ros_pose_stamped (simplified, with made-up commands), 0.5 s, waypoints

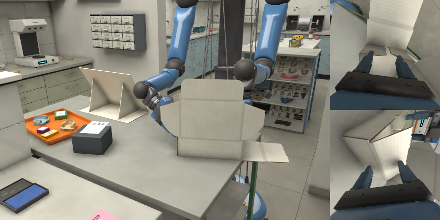R 615 -123 90, 32 80 -50, -6 55 84, 72. L 578 97 87, 3 0 -100, 99 13 3, 64. Base. Camera 1576 103 526, -90 -27 -35, -28 96 -2
right_pose: {position: {x: 0.6146, y: -0.1229, z: 0.0900}, orientation: {x: 0.053, y: 0.865, z: 0.473, w: 0.159}}
right_gripper: {position: 0.0720}
left_pose: {position: {x: 0.5779, y: 0.0967, z: 0.0871}, orientation: {x: 0.661, y: 0.750, z: 0.010, w: 0.008}}
left_gripper: {position: 0.0636}
base: {forward: 0.0000, left: 0.0000, turn_left: 0.000}

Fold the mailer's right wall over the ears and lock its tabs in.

right_pose: {position: {x: 0.6209, y: -0.1126, z: 0.0647}, orientation: {x: -0.013, y: 0.964, z: 0.176, w: 0.197}}
right_gripper: {position: 0.0718}
left_pose: {position: {x: 0.5801, y: 0.0981, z: 0.0717}, orientation: {x: 0.662, y: 0.750, z: 0.005, w: 0.004}}
left_gripper: {position: 0.0645}
base: {forward: -0.0001, left: 0.0000, turn_left: 0.000}
